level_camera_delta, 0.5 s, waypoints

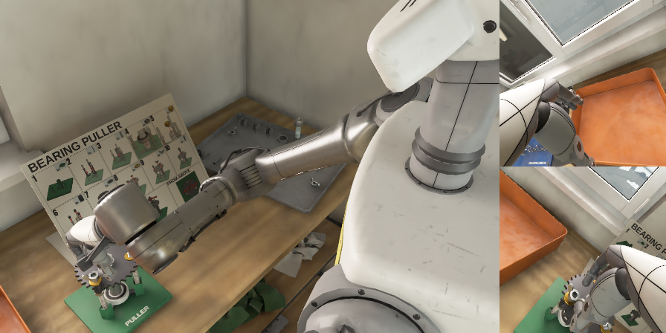R -296 685 529, -3 100 -1, -82 -2 57, 16, tips 16 29 122, 18 74 123, 7 48 72, -11 44 64. L -447 513 244, 0 100 0, 95 0 -32, 104, tips 9 10 133, 25 -112 135, 6 -113 135, -11 -113 131. Base. Camera 854, 0 63 78, 100 0 0

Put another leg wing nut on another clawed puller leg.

R630521654501463499503t500497500i500501500m500500508r500499506 L500500500500500500500 B500500500
